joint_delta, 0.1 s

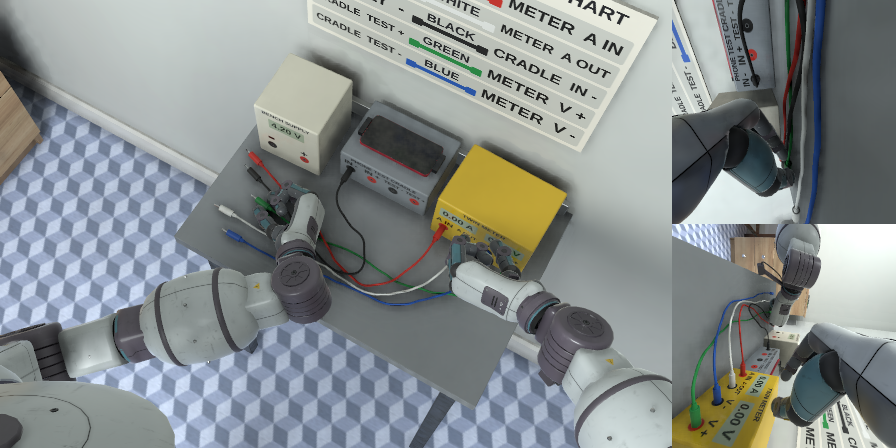R joints 103 66 -114 110 5 13 -2, 690 -191 154, 81 31 -50, -33 94 5, 16, tips 21 33 153, 23 83 155, 8 55 93. L joints 34 19 -46 105 -44 -93 11, 640 185 15, 16 85 -50, -99 15 -6, 6, tips 21 -40 153, 23 -77 155, 8 -54 93. Torso joints 510. Base. Camera 156 -221 1290, 36 20 -91, 49 -87 0

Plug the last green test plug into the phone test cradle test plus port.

R500500500500500500500501t500500500i499500500m500499499 L500500500498501501500499t500500500i500501500m500500500 B500500500
